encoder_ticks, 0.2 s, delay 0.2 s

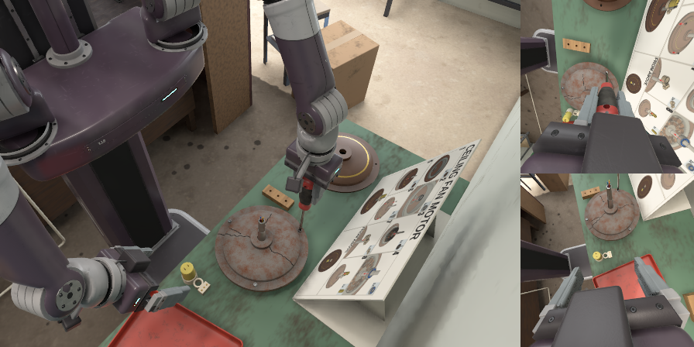R joints 22 14 59 88 51 45 -154, 369 -183 206, 4 57 -82, 100 -7 0, 94. L joints -9 31 33 85 0 30 99, 466 127 198, 0 0 -100, 100 0 0, 33. Torso joints 864. Base. Camera 676 -288 865, -38 47 -80, 78 63 0
2301,2205,2723,3045,2633,2555,299,94,1950,2406,2428,3011,2047,2394,3172,33,864,0,0,2048

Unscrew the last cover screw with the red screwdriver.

2301,2205,2724,3045,2633,2554,298,94,1950,2398,2432,3023,2052,2388,3561,23,864,0,0,2048
